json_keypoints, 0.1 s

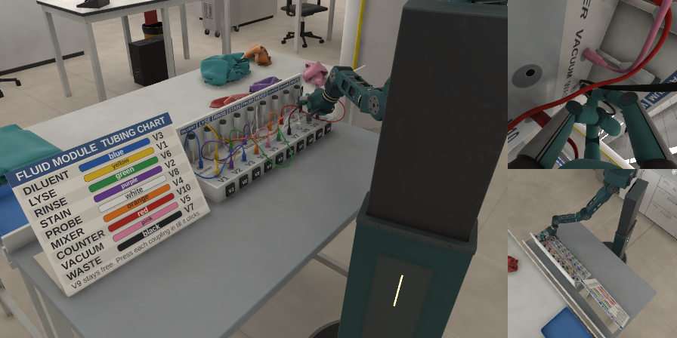R 505 477 975, 45 78 -43, 26 35 90, 14, tips 0 30 106, 7 4 149, -7 4 149. Base. Camera -898 16 1625, 76 36 -54, 43 -90 0
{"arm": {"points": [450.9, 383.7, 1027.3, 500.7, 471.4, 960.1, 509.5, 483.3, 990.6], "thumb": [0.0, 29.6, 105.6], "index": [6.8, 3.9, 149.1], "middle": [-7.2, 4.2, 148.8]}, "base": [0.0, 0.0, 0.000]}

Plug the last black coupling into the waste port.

{"arm": {"points": [456.7, 376.5, 1027.2, 508.2, 466.7, 966.2, 513.4, 473.7, 984.2], "thumb": [0.0, 29.6, 105.8], "index": [-3.1, -1.0, 142.6], "middle": [3.1, -1.0, 142.4]}}
